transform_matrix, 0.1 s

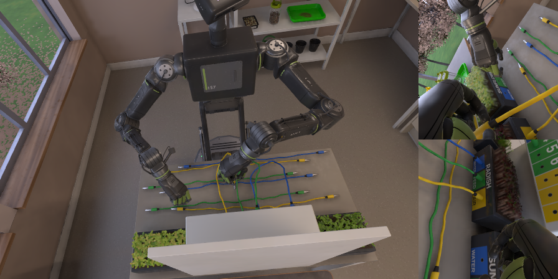R 503 -235 123, 33 -17 -93, 53 85 3, 12, tips 17 27 106, 17 66 108, 6 43 74, -10 40 66, -22 39 60. L 502 -12 263, 36 1 -93, 0 100 1, 1, tips 17 -35 106, 18 -57 107, 7 -45 62, -10 -42 56, -22 -42 51. Base. Camera 830 -43 1035, -56 -4 -83, 7 99 -10
right matrix: -0.784 0.525 0.331 0.503 0.496 0.851 -0.174 -0.235 -0.373 0.028 -0.928 0.123; gripper: 0.012; thumb: 0.017 0.027 0.106; index: 0.017 0.066 0.108; middle: 0.006 0.043 0.074; ring: -0.010 0.040 0.066; little: -0.022 0.039 0.060
left matrix: -0.932 0.004 0.362 0.502 0.007 1.000 0.007 -0.012 -0.362 0.009 -0.932 0.263; gripper: 0.001; thumb: 0.017 -0.035 0.106; index: 0.018 -0.057 0.107; middle: 0.007 -0.045 0.062; ring: -0.010 -0.042 0.056; little: -0.022 -0.042 0.051
base: 0.000 0.000 0.000

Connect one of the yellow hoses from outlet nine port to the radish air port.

right matrix: -0.715 0.650 0.257 0.499 0.623 0.759 -0.188 -0.271 -0.318 0.025 -0.948 0.127; gripper: 0.013; thumb: 0.017 0.027 0.107; little: -0.021 0.039 0.060
left matrix: -0.932 0.003 0.361 0.502 0.006 1.000 0.007 -0.012 -0.361 0.008 -0.932 0.263; gripper: 0.000; thumb: 0.019 -0.050 0.098; index: 0.022 -0.040 0.095; ring: -0.011 -0.042 0.056; little: -0.021 -0.041 0.052
